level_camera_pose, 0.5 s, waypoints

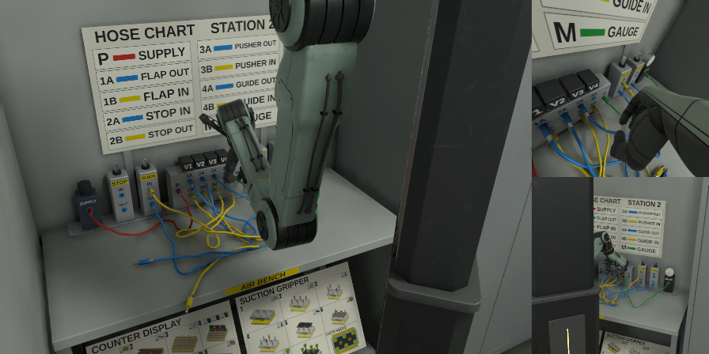R -83 613 1157, -30 95 2, 62 17 77, 5, tips 22 39 129, 24 74 131, 8 53 89, -14 49 80. Base. Camera 733, 0 46 89, 100 0 0
R479653539470595502562517577005t500500500i500500500m500500500r500500500 B500500500

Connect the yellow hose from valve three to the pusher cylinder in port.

R501655519477597489507513599005r500500499
